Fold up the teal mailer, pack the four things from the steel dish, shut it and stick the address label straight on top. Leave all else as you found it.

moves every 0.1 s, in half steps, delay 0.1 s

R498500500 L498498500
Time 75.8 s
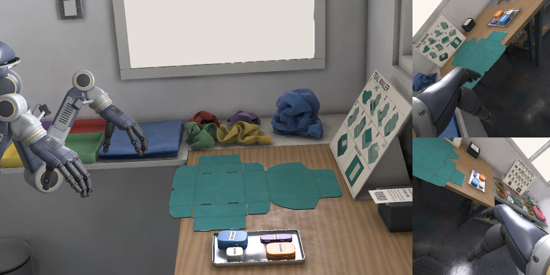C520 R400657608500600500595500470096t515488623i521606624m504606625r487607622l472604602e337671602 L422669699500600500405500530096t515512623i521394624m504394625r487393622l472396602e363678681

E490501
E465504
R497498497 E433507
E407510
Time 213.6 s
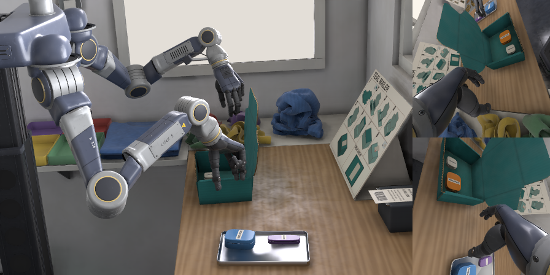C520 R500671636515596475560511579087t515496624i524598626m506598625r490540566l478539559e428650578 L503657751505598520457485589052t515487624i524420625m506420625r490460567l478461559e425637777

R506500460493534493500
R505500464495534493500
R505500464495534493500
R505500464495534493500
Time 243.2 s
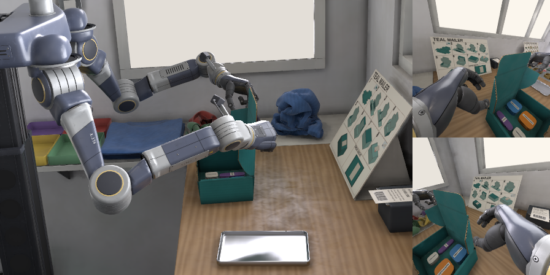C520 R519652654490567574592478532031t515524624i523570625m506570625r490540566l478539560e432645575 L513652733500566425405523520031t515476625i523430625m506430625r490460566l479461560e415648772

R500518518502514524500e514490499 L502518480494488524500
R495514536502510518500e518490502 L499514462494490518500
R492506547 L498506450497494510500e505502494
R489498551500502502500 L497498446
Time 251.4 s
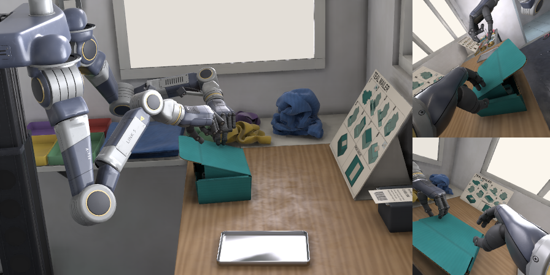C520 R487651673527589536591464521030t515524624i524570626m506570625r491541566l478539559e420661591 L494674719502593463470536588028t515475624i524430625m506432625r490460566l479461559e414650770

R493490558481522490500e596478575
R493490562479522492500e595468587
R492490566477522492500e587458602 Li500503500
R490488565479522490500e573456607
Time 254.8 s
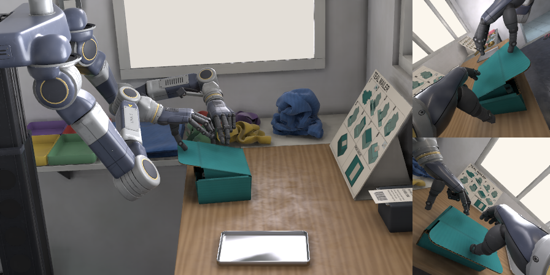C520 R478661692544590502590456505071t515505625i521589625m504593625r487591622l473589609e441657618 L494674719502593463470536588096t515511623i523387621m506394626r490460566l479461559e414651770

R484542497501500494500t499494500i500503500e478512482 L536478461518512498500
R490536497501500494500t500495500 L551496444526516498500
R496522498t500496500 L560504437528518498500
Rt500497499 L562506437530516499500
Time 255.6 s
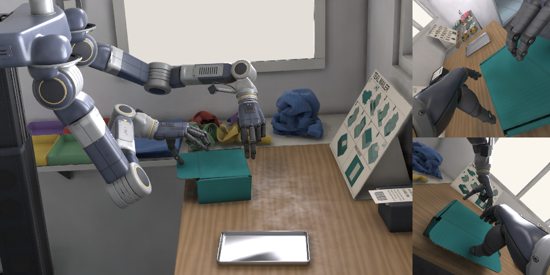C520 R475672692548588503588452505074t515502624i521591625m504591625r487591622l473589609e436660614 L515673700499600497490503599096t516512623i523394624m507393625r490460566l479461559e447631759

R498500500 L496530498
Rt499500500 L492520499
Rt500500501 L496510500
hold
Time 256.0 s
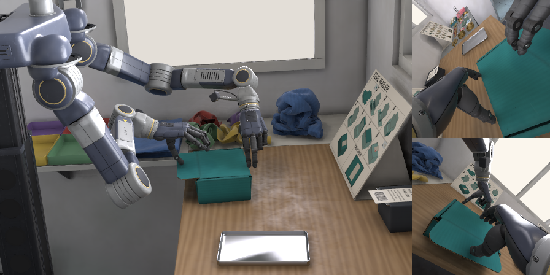C520 R475672692548588503588452505074t514502624i521591625m504591625r487591622l473589609e436660614 L516679698500600500492500600096t516512623i523393624m507393625r490460566l479461559e448631757

Rt501500500
Rt501500500
Rt501501500 Li501501501
Rt501501500
Li501502501
R500498498500500498500
hold
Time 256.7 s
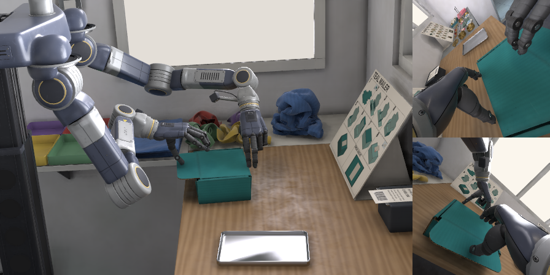C520 R475672692548588503588452505073t515503625i521591625m504591625r487591622l473589609e436660614 L516679698501600499492501600096t516512623i524394624m507393625r490460566l479461559e448631757

hold
hold
R500514498500498500500
R502530496
R502534496500498496500
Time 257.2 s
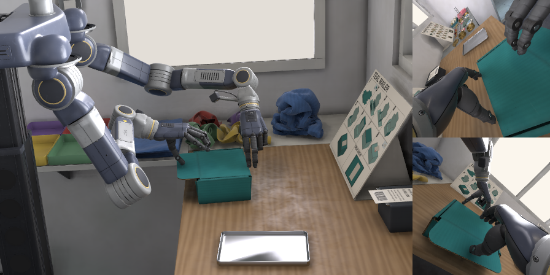C520 R475673692549587503587451505073t516503624i521591625m504591625r487591622l473589609e435661613 L516679698501600499492501600096t516512623i524394624m507393625r490460566l479461559e448631757

R504536498501498492500t499500500
R512532499499500488500t498498500
R520522498499500486500t498496500 Li500502501
R524514498499500488500t498495499
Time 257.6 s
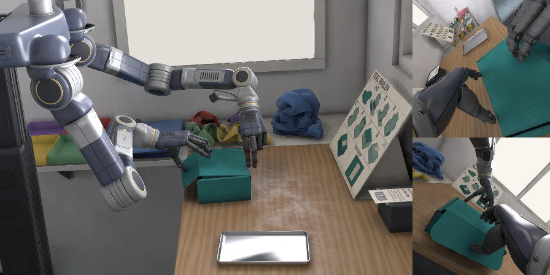C520 R476678692552585504585447506069t516507625i521591625m504591625r487591622l473589609e433661611 L516679698501600499492501600096t516512623i524394624m507393625r490460566l479461559e448631757

R526508498501502492500t498496499
R526502498
R524498498t499500500
R516492497t499502501
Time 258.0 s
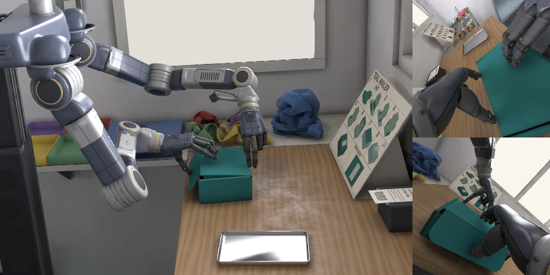C520 R481679692556583504583444505076t515500624i521591625m504591625r487591622l473590609e434661610 L516679698501600499492501600096t515512623i523394624m507393625r490460566l479461559e448631757

R510486499t499504501e514492499
R506482499498500498500t499506501 Li503502501
R500482498498500500500t499509501
R498488498500500500500t499510501
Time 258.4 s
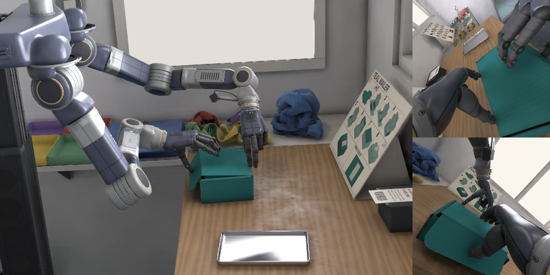C520 R483677692556583504582444505080t515496624i521591625m504591625r487591622l473590609e437659610 L517679698501600499492501600096t515512623i522394624m507393625r490460566l479461559e448631757

Rt500511501 Li503502501
hold
Rt501509501 Li504502501
R502500498t501509500
R498504498500500500500t501509500 L496500502502500502500
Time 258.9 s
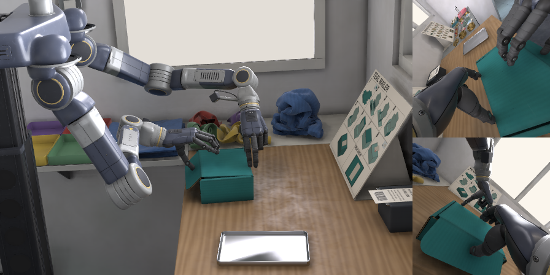C520 R482675692555583504583445506074t514501624i521591625m504591625r487591622l473590609e437659611 L517679698501600499491501600096t515512623i523394624m507393625r490460566l479461559e448631757

R492510497500502504500t501509500 L500498500i504503501
R492512497 L502498500
R492514497t501504501 L502500502
R492516497500500498500t502501501 L500506502i500502501
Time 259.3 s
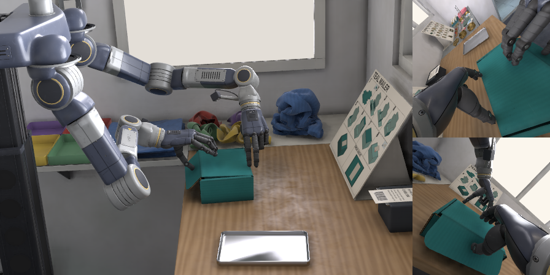C520 R480677692553585503584447506066t514509624i521591625m504591625r487591622l473590609e436660611 L517679698500600500491500600096t515512623i527395625m507393625r490460566l479461559e449631756

R492516497t502498501 L500510500i499502501
R496514498t501495500 Li498502501
R500508500500500498500t501494500 L498508500i497502501
Rt501494500
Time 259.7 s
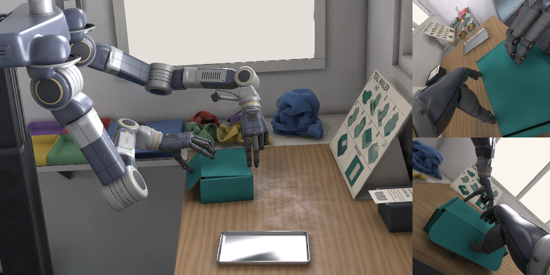C520 R479679692554584504584446506067t515509625i521591625m504591625r487591622l473590609e434661610 L517679698500600499492501600096t515512623i526394624m507393625r490460566l479461559e449631756

Rt501494500 Li497502501
R502502498500500498500
R510504499501500494500t501496499
R518504498501500492500
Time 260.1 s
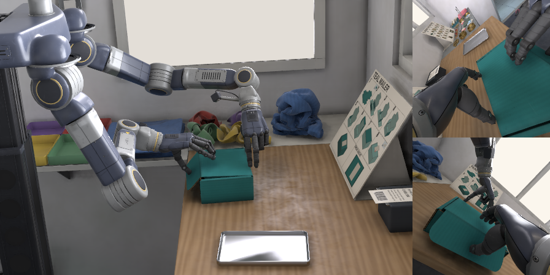C520 R479679692554584504584445506073t515503625i521591625m504591625r487591622l473591609e434661610 L517679698500600499492501600096t515512623i524395624m507393625r490460566l479461559e449631756

R522504498t500499500 Li499501500
R524502498
R522496500t499503500
R520492500t499506501
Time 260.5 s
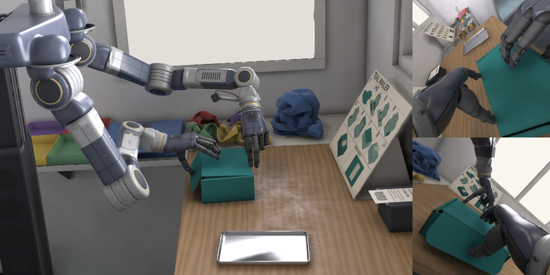C520 R483679692556583504583444506079t516496624i521591625m504591625r487591622l473591609e435660609 L517679698500600499491501600096t515512623i522396625m507393625r490460566l479461559e449631756

R516486499t499508501 Li502499500
R512484497500502496500t498510501
R508488499t499512501 Li503499500
R506494499t499513501 Li504500500
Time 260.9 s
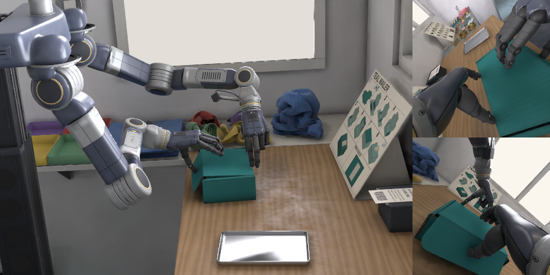C520 R485677692556583504583444506080t516495624i521591625m504591625r487591622l473591609e436659610 L518679698500600499491501600096t514512623i521395624m507393625r490460566l479461559e449631756

Rt499514501 Lt502500500i504500500
Rt500515501 Li505500500
Rt500516501
Rt500517500
Rt500517500 Lt503500500
Rt500517500 Li505499500
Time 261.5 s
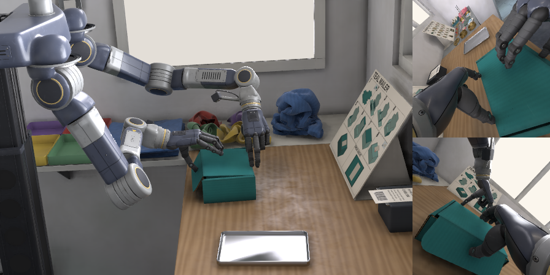C520 R485677692556583504583444505076t515499624i521591625m504591625r487591622l473591608e437659610 L518679698501600499491501600096t514512623i523395624m507393625r490460566l479461559e449631756

Lt504499500
Rt500515500
Lt505498500
Rt501512501 Lt506496501i502502500
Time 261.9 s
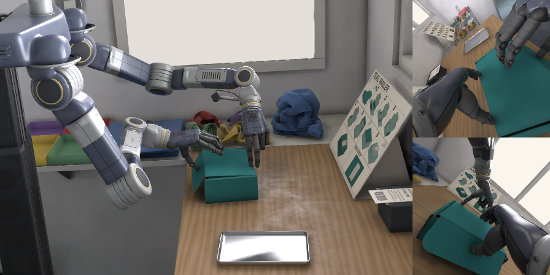C520 R485677692556583504583444505071t514504624i521591625m504591625r487591622l473591608e437659610 L518679698501600500491500600096t514512622i525392624m507393625r490460566l479461559e449631756

Lt507496501i501503501
Lt507496501
Rt502511501
Lt504497501i500504502
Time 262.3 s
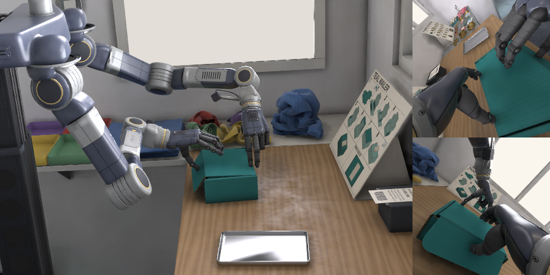C520 R485677692556583504583444505071t514505624i521591625m504591625r487591622l473591608e437659610 L518679698501600500491500600096t516511622i525392623m507393625r490460566l479461559e449630756

hold
Rt502510500
hold
Rt502509500 Li500503501
Lt502497501
Rt503509500
hold
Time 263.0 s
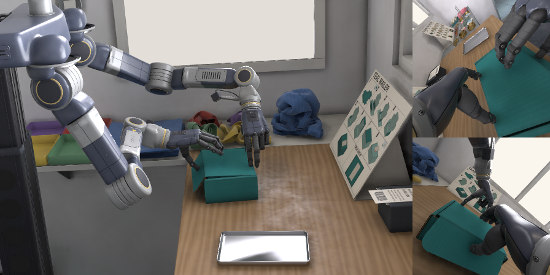C520 R485677692556583504582444505071t515504624i521591625m504591625r487591622l473591608e437659610 L518679698500600500491500600096t516512623i524395624m507393625r490460566l479461559e449630756

Rt503508501
Lt501496501
Lt501496500
hold
Rt502508500 Lt501497500
Lt502497501
hold
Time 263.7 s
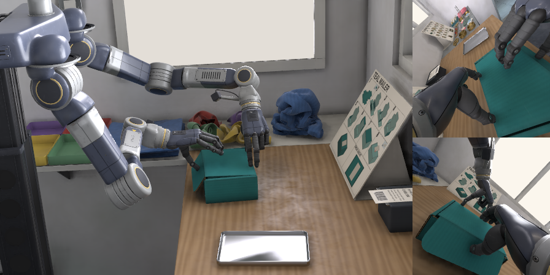C520 R485676692556583504582444505072t515504625i521591625m504591625r487591622l473591608e437659610 L517679698500600500491500600096t516511622i524394624m507393625r490460566l479461559e449630756

Lt502496501
Rt503507500 Li500502500
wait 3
Li501501500
R508498501
R512496501 Li501500499
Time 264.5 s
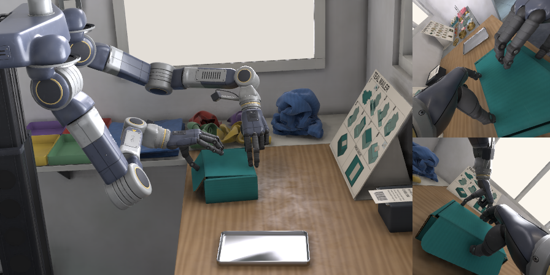C520 R485676692556583504582444505073t515503624i521591625m504591625r487591622l473591608e437659610 L517679698500600500491500600096t516511622i523395624m507393625r490460566l479461559e449630756

R512498501t502508501 Lt501497501i501499499
Rt502509501 Li501498499
R506500499 Lt502497501
Li502496498
Rt501510501 Li502496498
R508500499 Li502495498
R510498499t501511501
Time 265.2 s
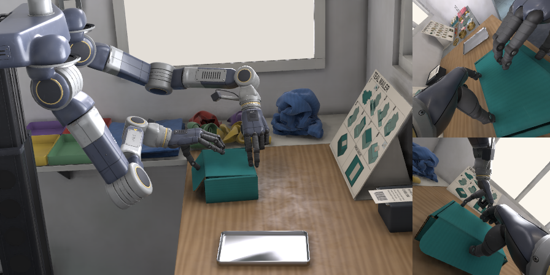C520 R486676692556583504582444505074t516501624i521591625m504591625r487591622l473591608e437659610 L518679698500600500491500600096t516510623i524395624m507393625r490460566l479461559e449630756

R512496499 Li502495498
Rt501512501e510494499 Li502495498
R508500499t502512501 Li502496498
hold
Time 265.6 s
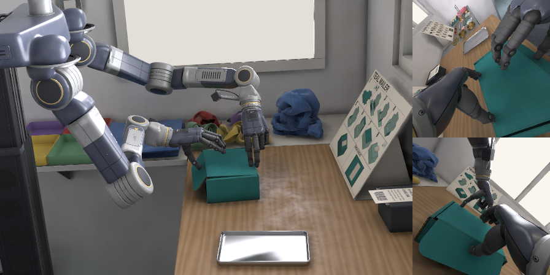C520 R487675692556583504583444505074t515501624i521591625m504591625r487591622l473591608e438659610 L518679698500600501491500600096t516510623i524393624m506393625r490460566l479461559e449630756

Li501497498
hold
Rt502513500
Lt503498501
hold
Rt502513500
Lt503498500m500500499
Rt502514500 Lt503499500
Lt503498500i500496498
Lm501500500
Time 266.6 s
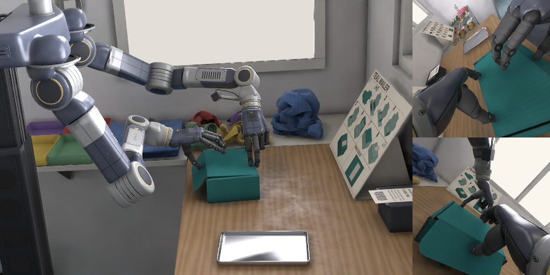C520 R487675692556583504583444506072t515504624i521591625m504591625r487591622l473591608e438658610 L518679698500600501491499600096t516510622i524392623m506394625r490460566l479461559e449630756

hold
Li501496498
Rt502512501
hold
Lm502501501
hold
Rt502511500
hold
hold
Lm502501500
hold
Rt503511501 Li500497498
Li500497498
hold
hold
Rt503510500
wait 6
R506500499t502509500i500501500m500501500r500501500 Lm503501500
R500494500500500502500t502500502i500509500m500509500r500509500l500508497
R492486503499498508500t502495502i500512500m500513500r500510500l499510495
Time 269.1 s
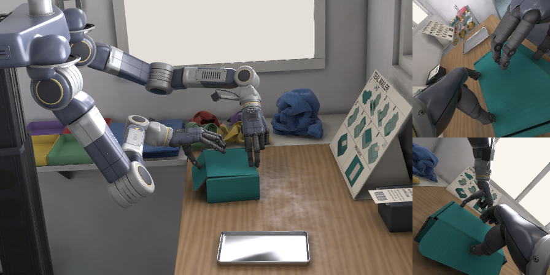C520 R487675692556583504583444506073t515503624i521591625m504591625r487591622l473591608e438658610 L518679698501600501491499600096t516510622i524392623m506394625r490460566l479461559e449630756

R486478503499498514500t502492500r500509500l499510495
R480474500498500518500t501491498i500504499r500505500 L494508499m502501500
R474476500498500520500t499492498r500503500 L494496499i499497498
R472482500498500520500t498494499i500501500 L498486500
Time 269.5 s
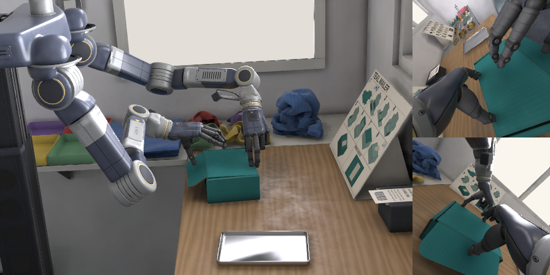C520 R484671693547588503588453507092t517496625i521603625m504603626r487603622l473599605e439658612 L518679698500600501491499600096t517510622i525392623m507394625r490460566l479461559e449630756

R470490497498500520500 L514486503498496500500t501498501
R470494495498500520500 L528492502498492500500t498502501i500499499m499500500
R480498496499500512500 L530504501500492500500t497503500i500501500m498499500
L524514500t497503499
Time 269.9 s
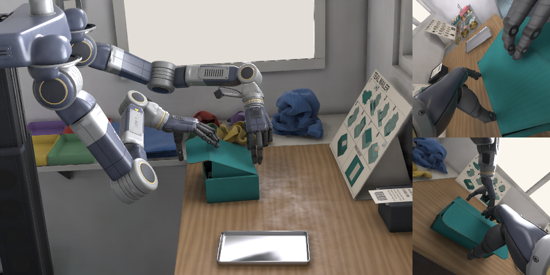C520 R478669692532595502594468507096t515490624i521604625m504604625r487604622l472600605e440658616 L521677699500600500488500599096t518509623i523394624m508394625r490460566l479461559e451629755

L512522499500498498500
L500526498500498498500
L496518500t500501500i501496499
hold
